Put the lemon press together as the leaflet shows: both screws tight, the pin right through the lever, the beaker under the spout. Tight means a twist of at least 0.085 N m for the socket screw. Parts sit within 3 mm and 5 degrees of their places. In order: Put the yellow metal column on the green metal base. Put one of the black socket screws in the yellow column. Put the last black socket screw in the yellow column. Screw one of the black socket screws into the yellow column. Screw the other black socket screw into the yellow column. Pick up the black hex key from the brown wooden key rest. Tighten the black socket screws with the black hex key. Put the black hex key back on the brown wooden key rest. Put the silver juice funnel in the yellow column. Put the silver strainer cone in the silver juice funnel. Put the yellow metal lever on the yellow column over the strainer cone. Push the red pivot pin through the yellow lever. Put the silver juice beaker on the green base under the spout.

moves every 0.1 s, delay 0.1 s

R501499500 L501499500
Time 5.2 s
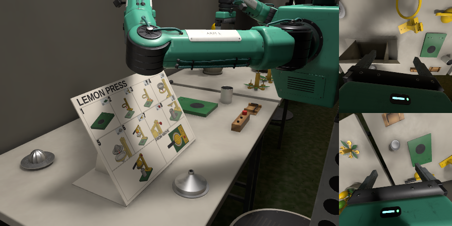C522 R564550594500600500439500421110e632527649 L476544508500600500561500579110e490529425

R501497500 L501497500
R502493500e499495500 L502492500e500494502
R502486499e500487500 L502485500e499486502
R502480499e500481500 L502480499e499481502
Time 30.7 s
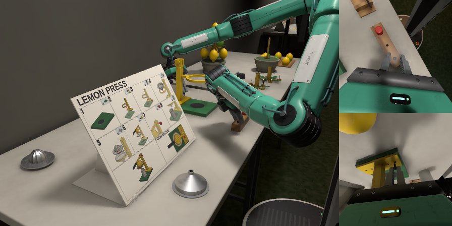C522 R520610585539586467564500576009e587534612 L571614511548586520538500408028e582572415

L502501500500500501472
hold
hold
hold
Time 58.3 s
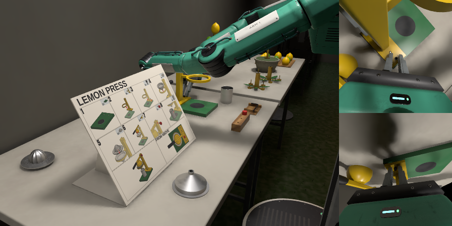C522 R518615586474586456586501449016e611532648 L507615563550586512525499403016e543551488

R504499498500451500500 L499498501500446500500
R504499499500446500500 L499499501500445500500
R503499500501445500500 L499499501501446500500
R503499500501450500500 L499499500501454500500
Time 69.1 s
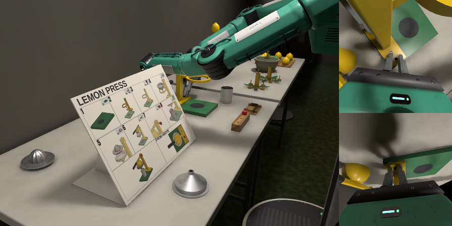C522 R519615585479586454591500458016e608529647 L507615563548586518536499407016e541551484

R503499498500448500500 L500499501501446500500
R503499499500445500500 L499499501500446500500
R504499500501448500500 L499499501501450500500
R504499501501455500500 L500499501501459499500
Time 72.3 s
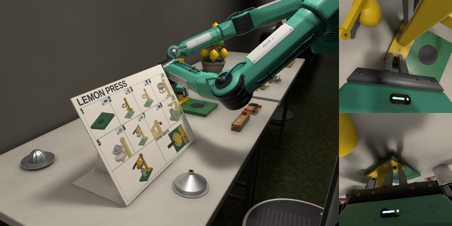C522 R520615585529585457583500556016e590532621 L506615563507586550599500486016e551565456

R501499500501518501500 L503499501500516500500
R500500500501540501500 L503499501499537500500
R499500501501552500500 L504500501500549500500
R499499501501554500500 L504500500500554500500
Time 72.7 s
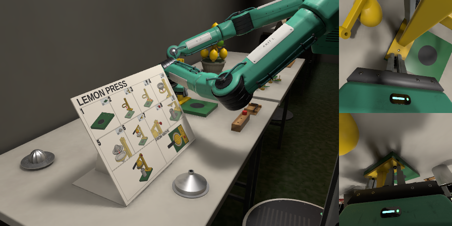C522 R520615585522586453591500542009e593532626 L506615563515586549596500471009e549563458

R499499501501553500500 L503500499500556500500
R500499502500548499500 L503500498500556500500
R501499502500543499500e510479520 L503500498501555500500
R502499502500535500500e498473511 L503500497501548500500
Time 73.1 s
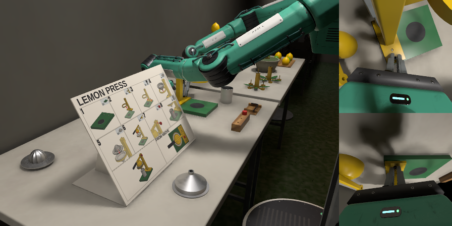C522 R518615585482586452594501466009e607530645 L507615563547586521543499410009e541551481

R503498501499525500515 L502500498500538500514
R504498501500507499507 L502499499500512500507
R504498500500489499500 L502499500501483501500
R502498498500474499500e501523492 L501500499501462501500
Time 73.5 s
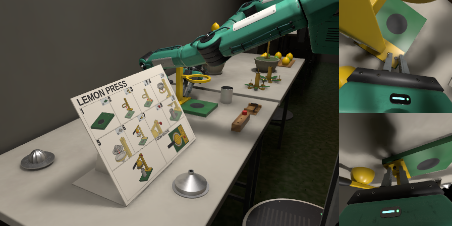C522 R518615585466586461576501435016e606521649 L507615563552586496494499400020e541542500

R502499496501464499500 L500500499501450500500
R503500498501455500500e486525473 L499500499500444500500e507530438
R503500499500450500500 L498500500500443500500
R504501499500446500500 L499499501501443500500
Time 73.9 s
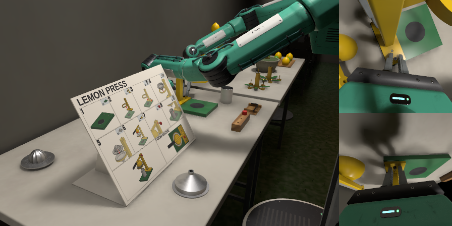C522 R519614585490586450598500481016e605530643 L507615563541586530559500419016e542554474

R503499499500444501500 L498499500501444500500
R503499499500450500500 L499499500501453500500
R503499501501460500484 L499498500501464500484
R502499502501487500500 L500499501501489500500
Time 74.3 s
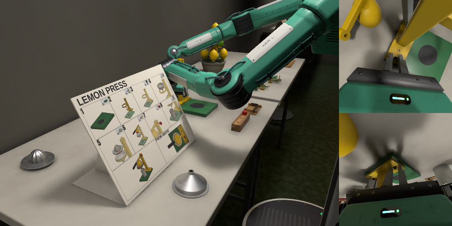C522 R520615585529585456583500556016e590532621 L506615563507586550599500485016e550564456

R501499502502517501500 L502499501500516500500
R500499501502539501500 L503500501499536500500
R499499502501551500500 L504499501499548500500
R499499502500555500500 L504499499500554500500
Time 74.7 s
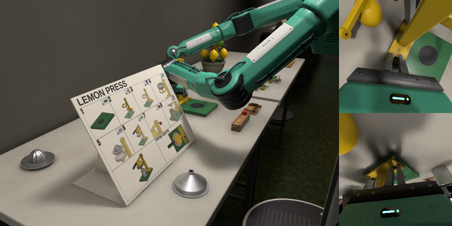C522 R520615585522586454590500544009e593532626 L506615563514586549596500472016e548562458

R499499503501554500500 L502499498500555500500
R500498503501549499500 L502499497500555500500
R501498503500543499500 L501499497500554501500
R502498503500535499500 L500498497500548501500
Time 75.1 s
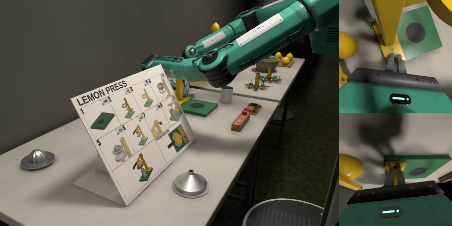C522 R518615584482586452594501467009e607530645 L507615563547585523544500410008e541551480

R503498502500525500515 L500498497500539501514
R504498501500509499507 L500498498500514501507
R504498499500491499500 L500498500500485501500
R502499498500476500500 L500501499500464501500e496518456
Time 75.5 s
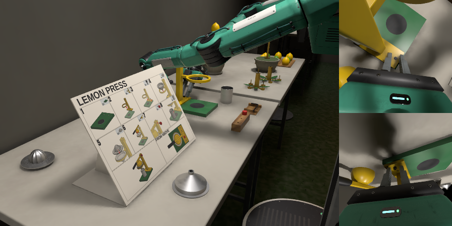C522 R518615586466586461576500435018e609525649 L507614563552585496493500400017e541542499

R502499496500466500500 L501500500501452501500
R503499497501459500500 L501500500501447500500
R503499499501452500500 L500499501501444500500
R503500499500447500500 L499499501500443500500
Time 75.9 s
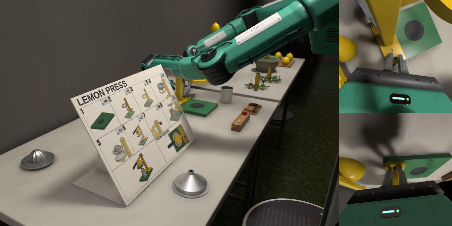C522 R519615585488586450597500477016e606530644 L507615563542586528555500417015e541553475

R504501499500445500500 L499500500501445500500
R504500500500448500500 L499500500501452500500
R503499501501456500500 L500499500501461499500
R502499501501471500500 L500499501501475500500
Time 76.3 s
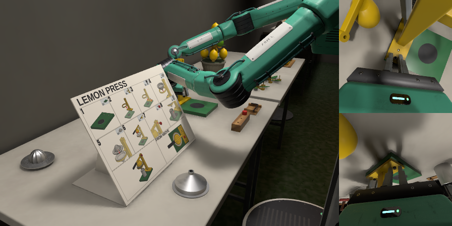C522 R520615585528585456585500553016e591532622 L506615563508586550598501482015e549563456

R502499502501488501500 L500499501501490500500
R503499503501497501500 L501499501500498500500
hold
R502499500
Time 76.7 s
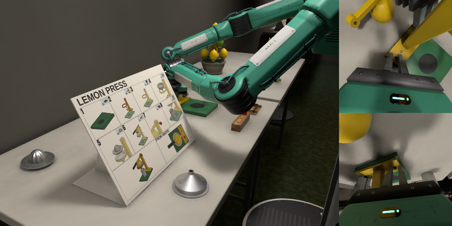C522 R520615585538586465568500573016e586532612 L505615563497586551600500505015e552566453

hold
R502499499501504500484 L502499500500503500485
R501499499501517500500 L503499501500514500500
R500498499501532500500 L503498501500528500500
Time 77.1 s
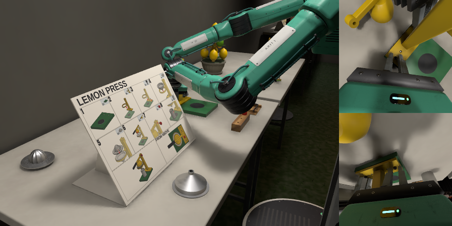C522 R520615585537586465570500572013e586532612 L506615563498586551600500503009e552566453

R499498499500544501500 L504498501500541500500
R499498499500552501500 L504498501500549500500
R499498500500554501500 L504499501500553500500
R499498500500553500500e528491537 L504499500500555500500
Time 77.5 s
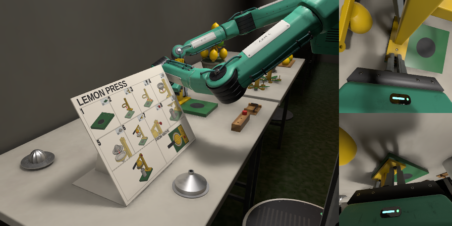C522 R519615585509586451598500518008e598532634 L506615563527586544586499448009e545559463

R500498501499546500500 L504499499501554501500
R501498501499539500500 L503498498501552500500
R501498500499531499500 L503498498501546500500
R502498500500521499514 L502498498501534500515
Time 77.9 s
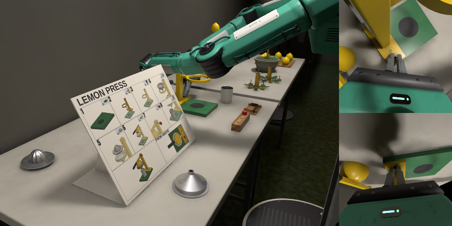C522 R518615585472586457585501448008e608526648 L507615562551585510520499402009e540546489

R503498499500503499507 L502498499501506500507
R503497498500486499500 L502498500500477501500
R501498498501473500500 L501500498500459501500e495522449
R501499497501465500500 L500500500500452500500
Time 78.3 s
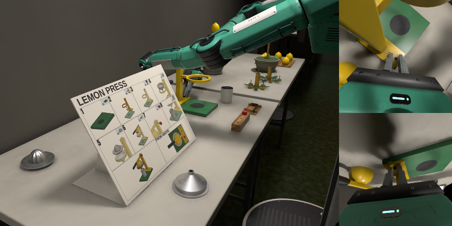C522 R518614585470586459581500442015e608525648 L507615563551586504508500400016e540544493

R503500498500458499500 L499500500500447500500
R504500499500452499500 L500499501500445500500
R503499499500446500500 L500499501501444500500
R503499499500445500500 L499499500501447500500
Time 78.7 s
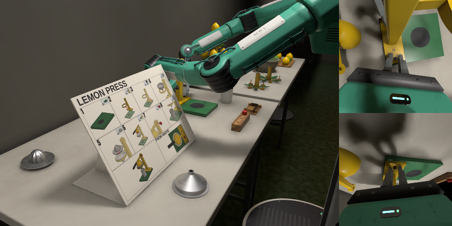C522 R519615585501586449600500500015e601531638 L507615563533586538576499435016e543556467

R504499499500450500500 L499499499501454500500
R504499500501460500485 L499499500501464500484e511510484
R503499502501487500500 L501499500500489500500
R501499501501518501500 L502499501500516500500
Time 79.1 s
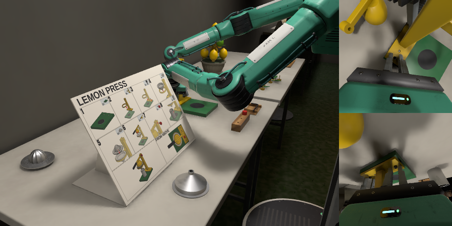C522 R520615584535586462574500567013e587531615 L506615563501586551600500498010e550564453

R499500501501539501500 L504499501500536499500
R498499501501551501500 L504500501500548500500
R498499501501555500500 L505500500500554500500
R499499502500554500500 L505500499500555500500
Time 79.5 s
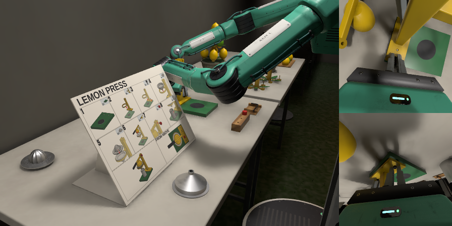C522 R519615584512586451597500524009e597532632 L506615563524586546589500454008e545558461

R500499502500549500500 L504500498500555500500
R501499502500544500500e508478520 L504501498500555500500
R502499501500534500500 L503500497500549500500
R503499501500525499514 L503500497501540500514
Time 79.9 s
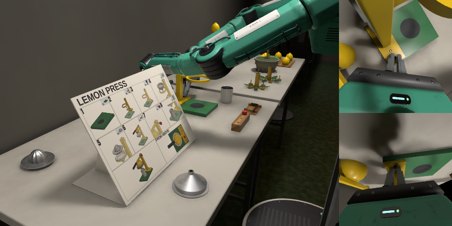C522 R518615584474586456587501452009e607526647 L507615562550586512525499403008e539546487

R504499500500507499507 L503500498501512500508
R504498499500489499500 L502499500500482501500
R502498498500475499500 L501500499500461501500
R502499497500466499500 L500499500500450500500e499525442
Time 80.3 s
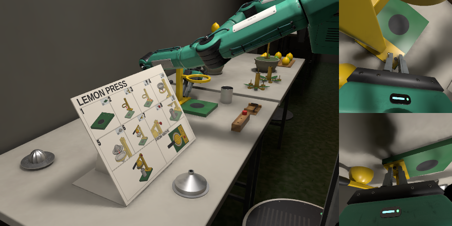C522 R518615585469586459580501440016e606522648 L507615563551586502504499400016e540544494

R503499498501458500500e490525477 L499499500500446500500
R503499499500450500500 L499499501500444500500
R504500500500446500500 L498499501501444500500
R504499499500444500500 L498499501501446500500
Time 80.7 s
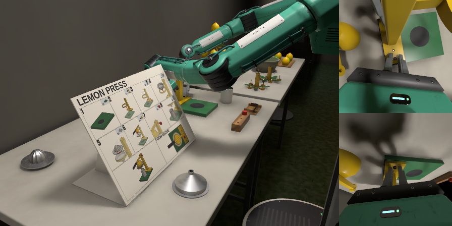C522 R519615585499586449600500498016e602531639 L507615563534586537574499433016e542555467

R503498500501450500500 L499499500501453500500
R503498500501458500484 L500498500501462500484
R502499501501483500500 L501498500501486499500
R500499500501515501500 L502499501500514499500
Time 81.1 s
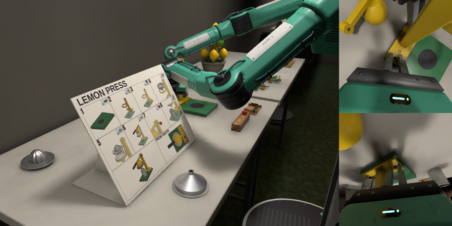C522 R520615585534586461575500566009e588531616 L506615563501586551600500497012e549563453

R499500500501538501500 L504500501499534500500
R499500500501551501500 L504500501500547500500
R498500500501554501500 L504500500500553500500
R499499501501554500500 L504500499500555500500
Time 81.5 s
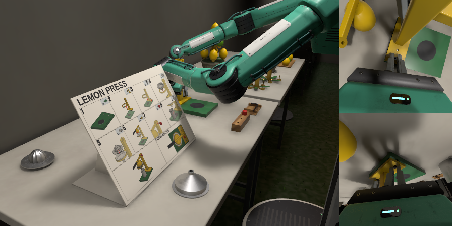C522 R519615584513586451597500526009e597532632 L506615563523586546590499456009e545558460

R499499501500549500500 L504500498501555500500
R500499501500542500500 L503500498501553500500
R501499501500535500500 L502499498500549500500
R501499501500527500514 L502499498500541500514
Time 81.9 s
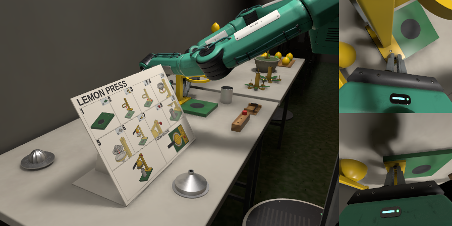C522 R518615585476586456588501453009e607528647 L507615562550585514527499404009e539547486

R502499500499511500507 L502499499501518500507
R504498499499492499500 L503499500501487501500
R503499498500478499500 L501500498500465501500e494517455
R502499495501468500500 L500499499501454500500
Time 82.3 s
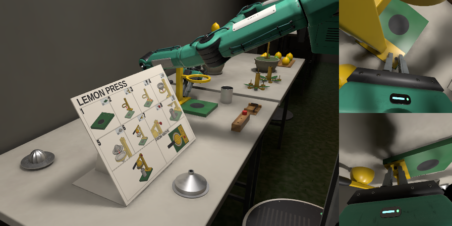C522 R518615586471586458582500443016e608527648 L507615563551586504509499400016e539545489

R502499497501460500500 L500499501501448500500
R503499499500454500500 L499499502500446500500
R503499499500448500500 L499499501500444500500
R504499499500445500500 L498499500501445500500e515519455
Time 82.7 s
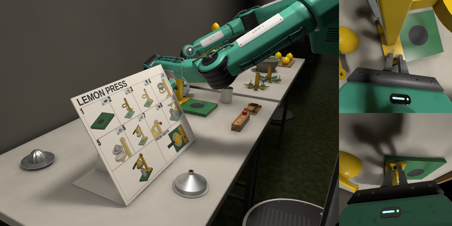C522 R519615585501586449600500502016e599532635 L507615564532586539577500436016e543557463

R504499499500448500500 L499499500501451500500
R503499501501455500500 L499499500501460499500
R503499502501467500500 L500499500501472499500
R503498502501483500500 L501498500500486500500
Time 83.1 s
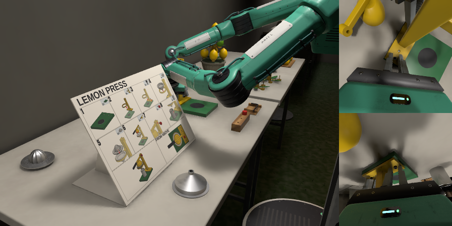C522 R520615585532586460578500563016e588531617 L506615563504586551600500493016e548561453

hold
hold
L501500501
hold
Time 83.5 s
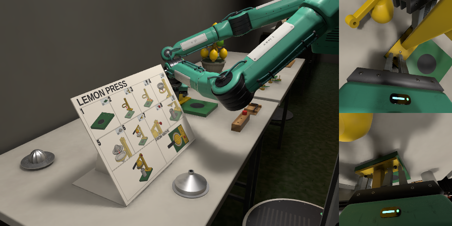C522 R520615585538586465567500574016e585531610 L506614563497586551600500506016e549562452

R502499500501502500484 L501499500500502500484
R502499500500515500500 L502499500500511500500
R502499500500530501500 L503499501500523500500
R500500499500543501500 L503500501500537500500
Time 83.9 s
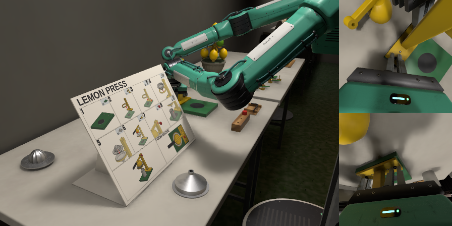C522 R520615585535586463574499567009e587531614 L506615563501586551600500498009e549562453

R499500499500552501500 L503500501500547500500
R499499499499554500500 L503500500500552501500
R499499500499554500500 L503501499500555501500
R499499500499548499500e521486529 L503501499501556501500
